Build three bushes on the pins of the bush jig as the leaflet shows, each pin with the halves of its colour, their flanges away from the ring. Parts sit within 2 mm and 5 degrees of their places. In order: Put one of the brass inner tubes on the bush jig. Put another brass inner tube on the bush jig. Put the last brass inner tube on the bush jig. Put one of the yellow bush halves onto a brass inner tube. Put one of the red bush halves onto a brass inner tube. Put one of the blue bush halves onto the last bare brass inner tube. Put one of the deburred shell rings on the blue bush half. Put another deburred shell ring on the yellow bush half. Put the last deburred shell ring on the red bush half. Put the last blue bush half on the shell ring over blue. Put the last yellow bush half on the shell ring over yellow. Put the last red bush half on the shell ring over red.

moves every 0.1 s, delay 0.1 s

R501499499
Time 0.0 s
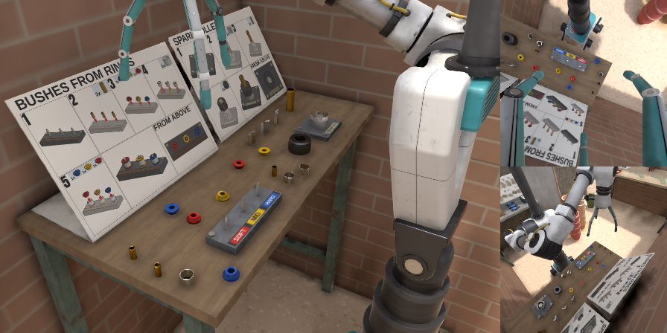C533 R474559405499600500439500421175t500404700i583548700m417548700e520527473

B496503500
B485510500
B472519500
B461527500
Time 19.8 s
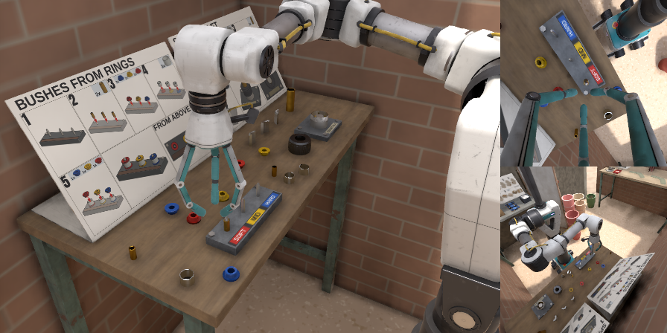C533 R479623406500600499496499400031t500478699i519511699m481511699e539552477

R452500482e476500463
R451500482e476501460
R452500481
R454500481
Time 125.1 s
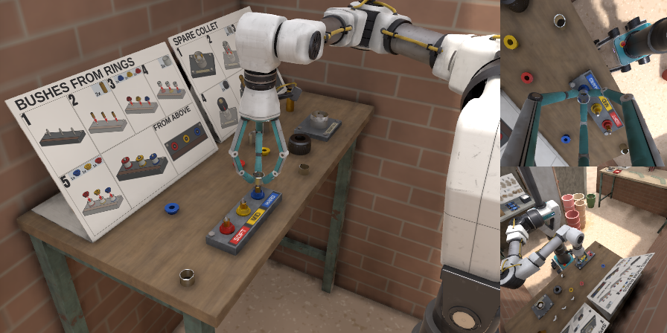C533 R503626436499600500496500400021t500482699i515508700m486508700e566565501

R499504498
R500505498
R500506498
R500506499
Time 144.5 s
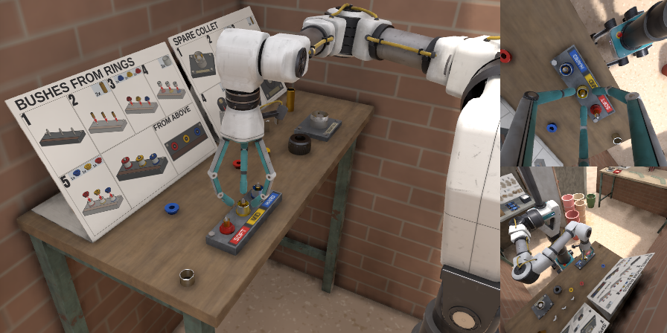C533 R494628420499600500495500400039t500474700i522513700m478513699e553566492

R485490471
R481496467
R479499464
R478500462
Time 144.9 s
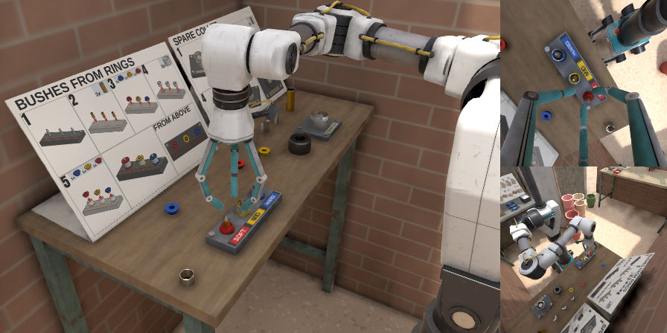C533 R489625412499600500495500400039t500474700i522513700m478513699e545563485

R478500460
R477500459
R477499458
R477499459
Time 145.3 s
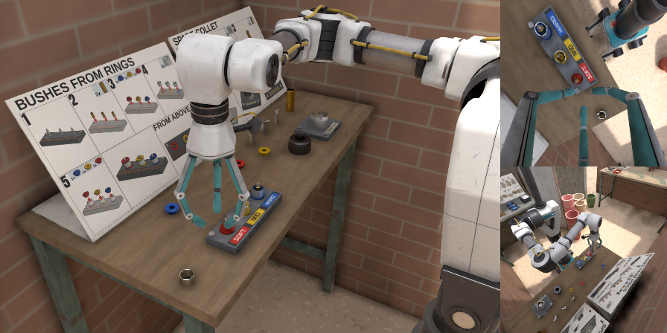C533 R481625399499600500495500400039t500474700i522513700m478513699e536563475

R479499460e478496463
R480502462500499500500e481498465
R482507464e484501468
R485514470
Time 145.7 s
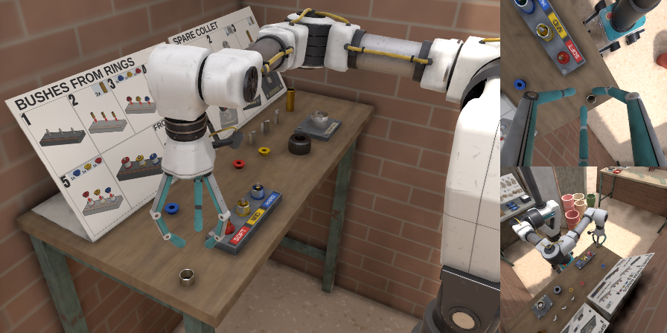C533 R474625386500600500495500400039t500474700i522513700m478513699e528562462

R490522479
R495526488
R499527495
R500524498
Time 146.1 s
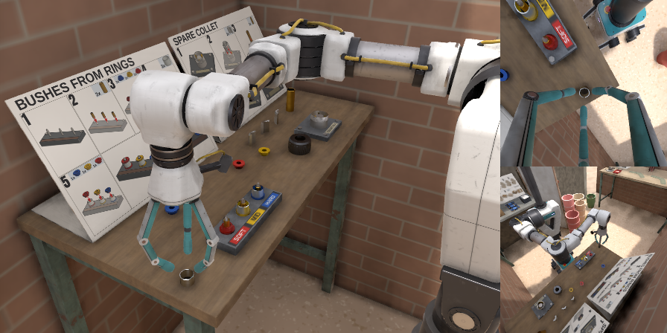C533 R471632380500600500496500400039t500474700i522513700m478513699e524565454

R501520499
R501515500
R501510500
hold
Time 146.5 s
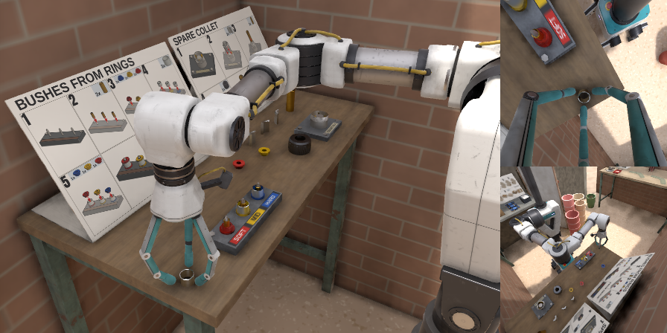C533 R471639380500600500496500400039t500474700i522513700m478513699e524569455

R500502499
hold
hold
hold
Rt500504500i496497500m503498501
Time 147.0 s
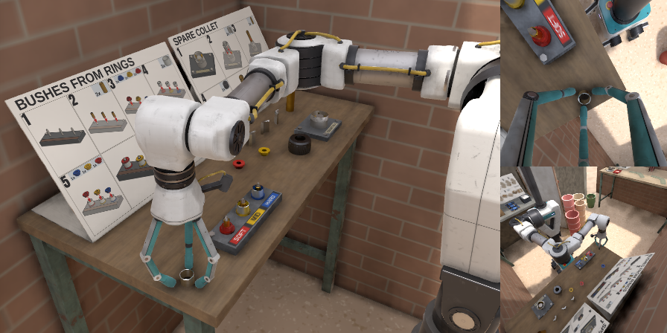C533 R470640380500600500496500400039t500474700i522513700m478513699e524570455

hold
Rt500505500i496497500m504498500
Rt500505500i495498500m505497500
Ri495498500m505497500
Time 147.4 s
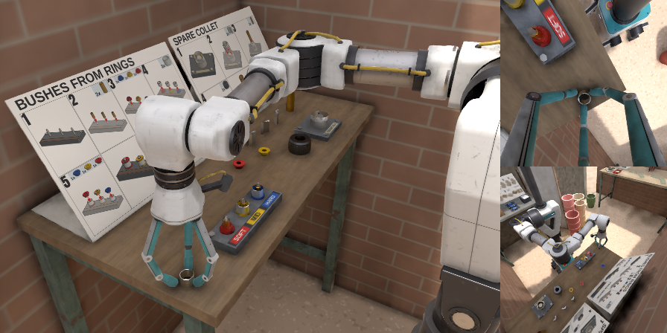C533 R470640380500600500496500400029t500479700i518510700m481511700e524570455

Ri496498500m505497500
Ri497498499m504498499
Ri496497499m506497498
Ri494497498m507497498
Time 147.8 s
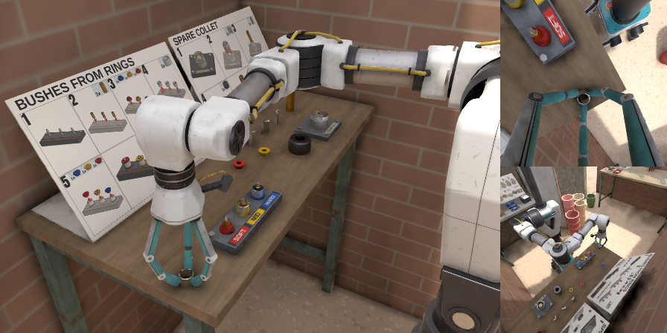C533 R470640380500600500496500400023t500482700i515508700m485509700e524570455

Rt500502500i492497498m507497498
Rt500503499i492498498m507497498
Ri492499498
Rt500504498i492500498m507498498
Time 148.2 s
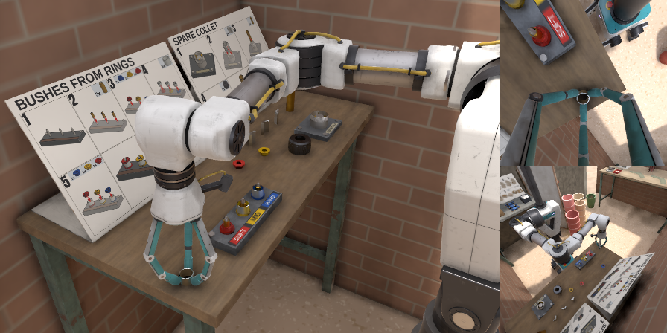C533 R470640380500600500496500400022t500482700i515508700m485508700e524570455

hold
R501498499
R501497499
R500493499
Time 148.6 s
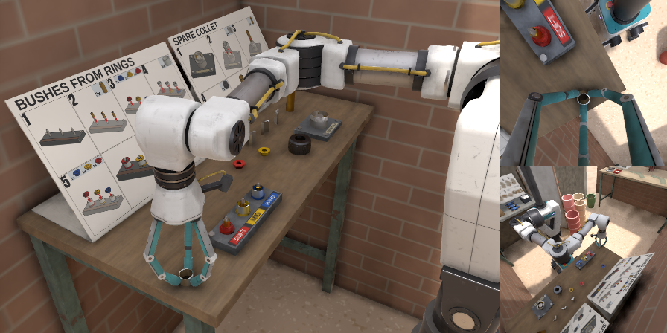C533 R471640380500600500496500400021t500483699i514509700m485509700e524570455

R500488499
R500482499
R500477498
R501472498
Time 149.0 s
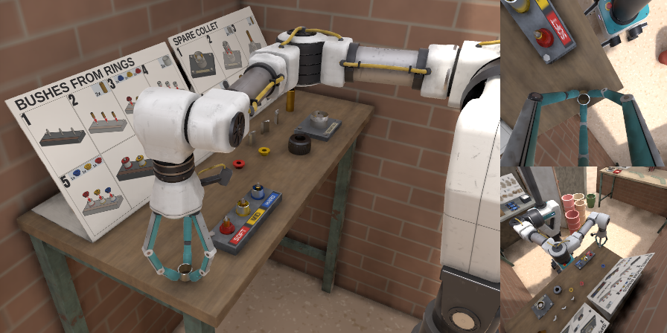C533 R470636380499600500496500400021t500483699i514509700m485509700e524569455

R501468498
R504467503e502481504
R508469511
R514477521
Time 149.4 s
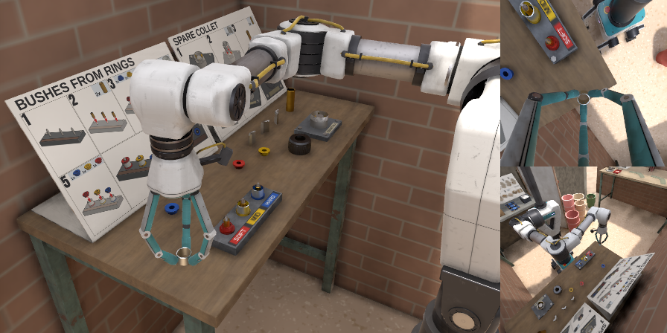C533 R471626380499600500496500400021t500483699i514509700m485509700e524564454

R518486529
R521495533
R521499534
R520501534
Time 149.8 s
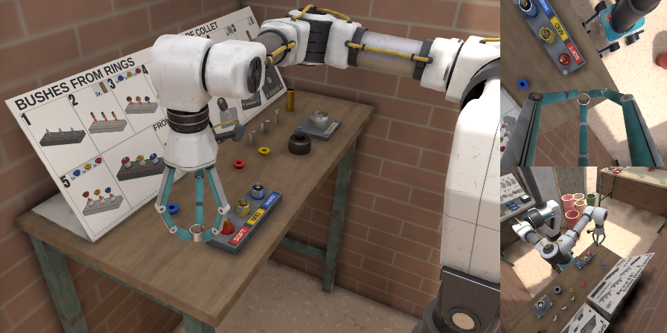C533 R477622389499600500496500400021t500483699i514509700m485509700e529561463

R519502533
R518502531
R517503528
R514505523
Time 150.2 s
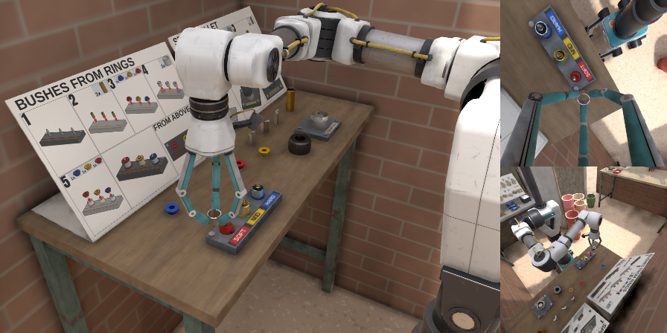C533 R483623400499600500496500400021t500483699i514509700m485509700e535562474

R511507518
R508508512
R505506507
R503504503
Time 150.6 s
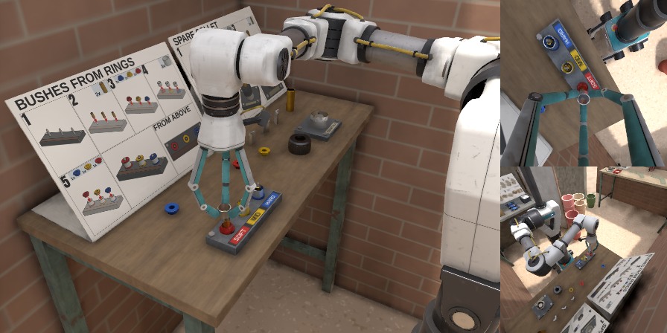C533 R487625407499600500496500400021t500483699i514509700m485509700e540564480

hold
hold
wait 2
R501500499
R501501500
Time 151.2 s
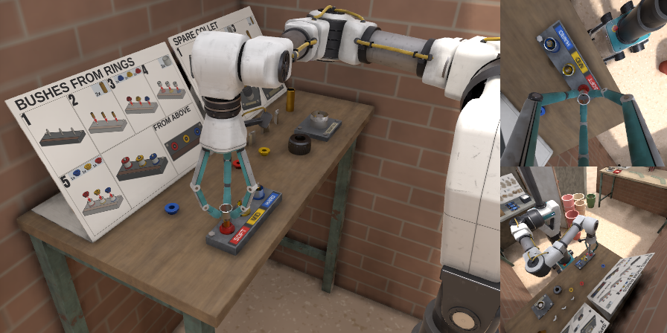C533 R487626408499600500496500400021t500483699i514509700m485509700e541565481

R501502500
R501503500e503500503
R500504499
R500505498
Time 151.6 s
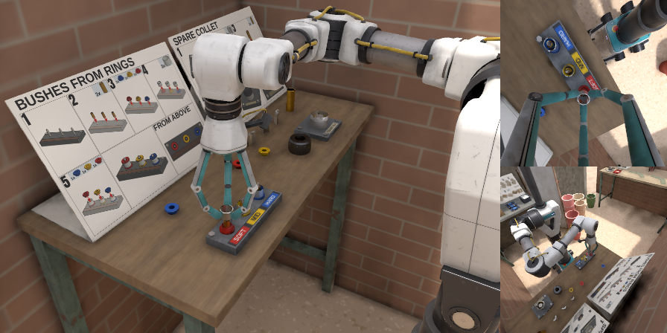C533 R487627408500600500496500400021t500483699i514509700m485509700e542565481

R500506498
R500506498
R500506498
R500506498
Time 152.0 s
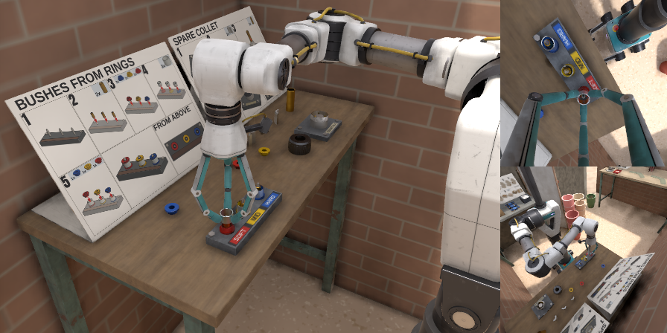C533 R487629408500600500496500400021t500483699i514509700m485509700e542566481

R500506498
R500505499
R501504499
hold
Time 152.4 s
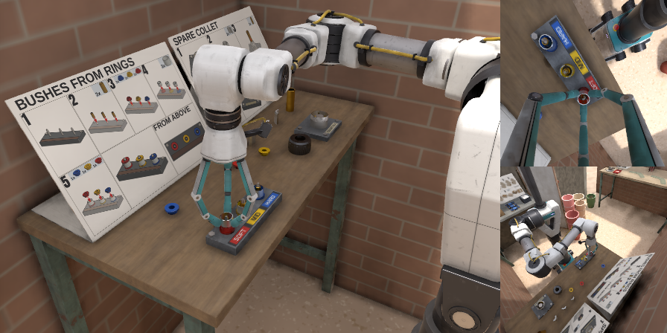C533 R487631408500600500496500400021t500483699i514509700m485509700e542567481

R500502499
hold
R500501498
hold
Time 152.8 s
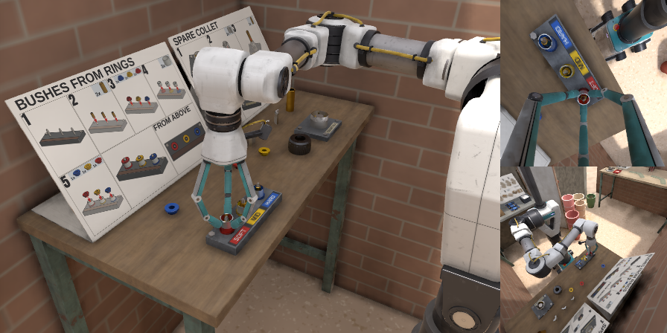C533 R487632408500600500496500400021t500483699i514509700m485509700e542568482

R500500498
R500500499
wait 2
R500500499
R500501499
hold
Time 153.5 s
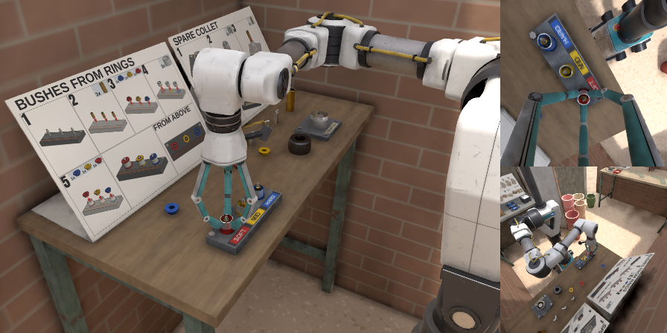C533 R487633408499600500496500400021t500483699i514509700m485509700e542568481

R500501499
R500502499
R501503499
R501503499
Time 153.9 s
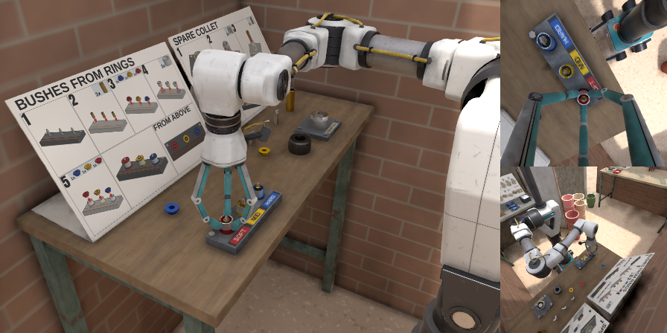C533 R487633408499600500496500400021t500483699i514509700m485509700e542568481

R501502499
R500501499
R500501499
hold
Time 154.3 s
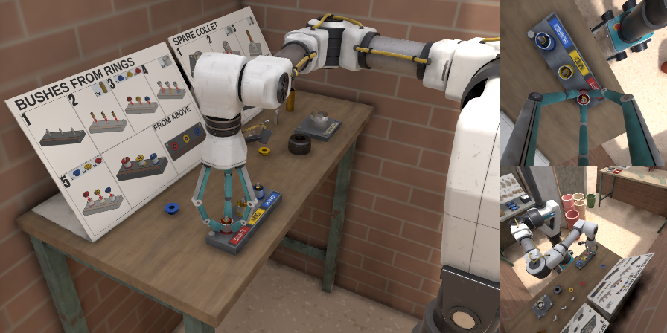C533 R487634408499600500496500400021t500483699i514509700m485509700e542569482

R500501498
hold
R500502499
hold
R500502499
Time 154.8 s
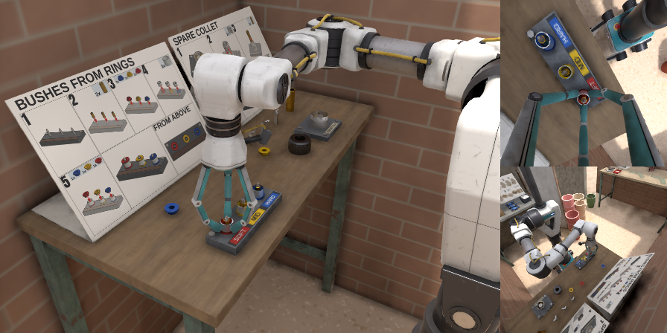C533 R487635408499600500496500400021t500483699i514510700m485509700e542569482

R500499499
hold
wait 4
Rt500500501i500498500m505498499
Rt500500501i500499500m501499500
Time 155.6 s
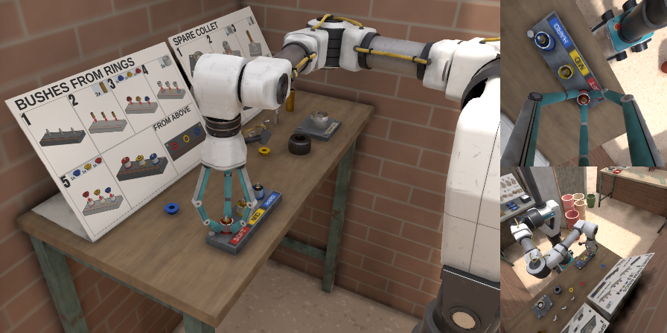C533 R487635408499600500496500400022t500483699i513510700m485509700e542569482

Rt500499500i500501500m499500500
Rt500499499i500501500m499501500
Rt500498499i501501500m498501500
Rt500497500i502501500m498502500
Rt500493500i507504499m493504499
Rt500492500i509503499m493504499
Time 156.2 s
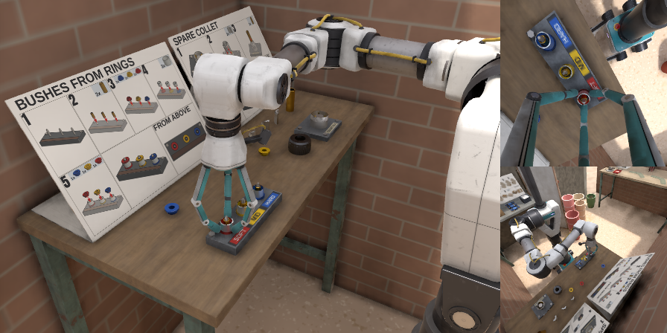C533 R487635408499600500496500400027t500480699i516512700m483511700e542569482

Rt500495500
Ri503500500m498500500
hold
hold
hold
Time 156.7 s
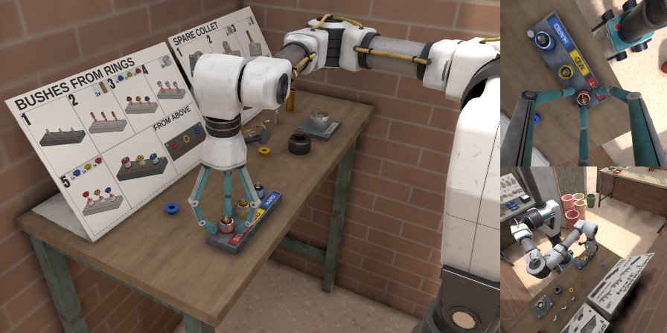C533 R487635408499600500496500400042t500473699i524514700m476514699e542569482

hold
R500498499
R500495498
R500491498
R500487498
R499483499
R498481500
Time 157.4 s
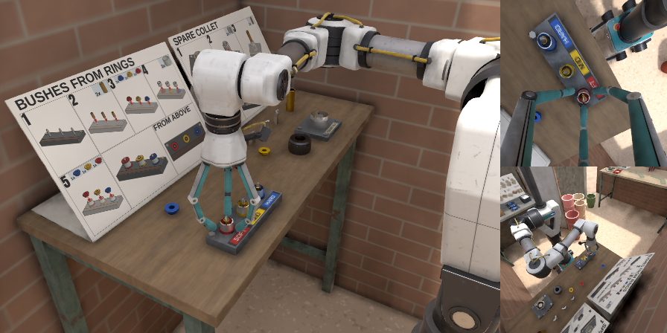C533 R487633408499600500496500400042t500473699i524514700m476514699e542568481

R493479503
R487480507
R480486512
R474492515
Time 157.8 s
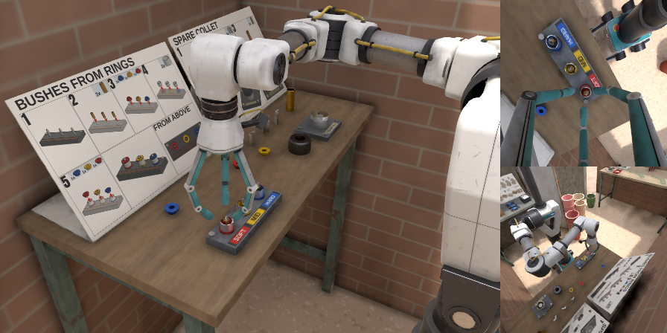C533 R485626409499600500496500400042t500473699i524514700m476514699e541565481

R470497518
R468499520
R467500521500500501500
R466501520
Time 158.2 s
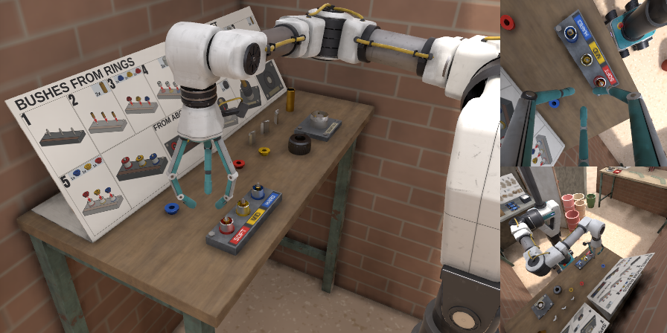C533 R476624415500600500496500400042t500473699i524514700m476514699e540564480

R466501520
R466502519
R469506518
R473511517e494503492
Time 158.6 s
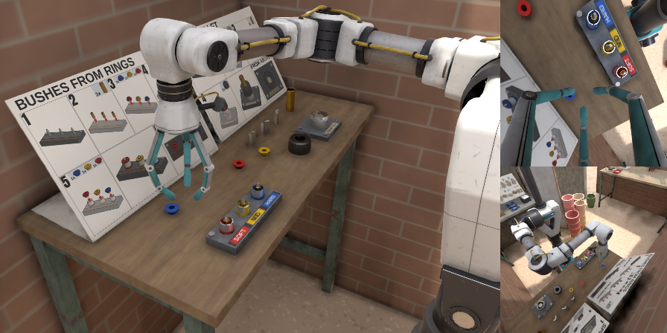C533 R465625422500600499496499400042t500473699i524514700m476514699e538564477

R482518512
R489523507
R496525502
R498523500
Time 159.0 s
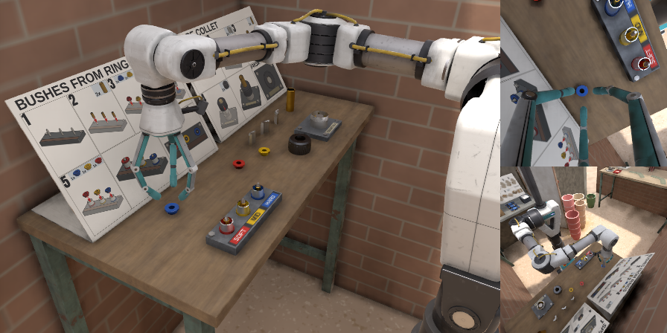C533 R457630427500600499496499400042t500473699i524514700m476514699e536566475

R500519499
R501515499
R501510499
R501507499500501500500
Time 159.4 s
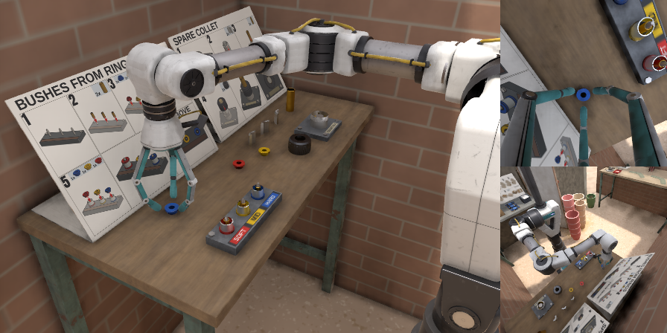C533 R457638428499600500496500400042t500473699i524514700m476514699e537570475

R501504499
hold
R500500499500500500500
hold
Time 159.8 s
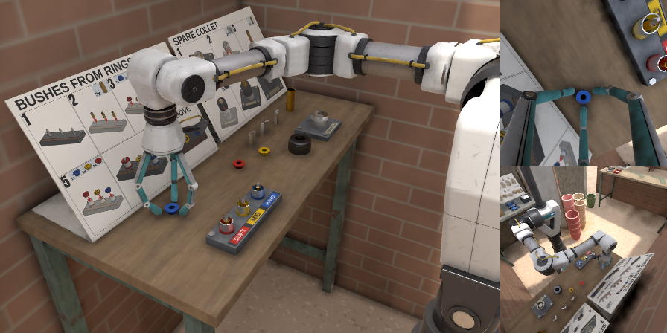C533 R457640428499600500495500400042t500473699i524514700m476514699e537572475

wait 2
Rt500503501i496497501m504498501
hold
Rt500504500i496497500m504497500
Rt500505500i494497499m506497499
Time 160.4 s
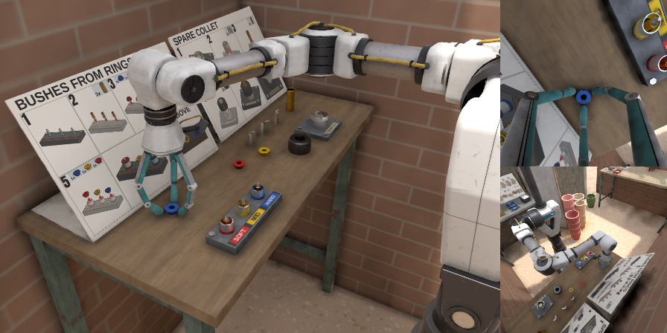C533 R457640428499600499495499400036t500475700i521512700m479512700e537572475

Rm505497499
hold
Rt500502500i497498500m503498500
Rt500503499i496497499m504498499
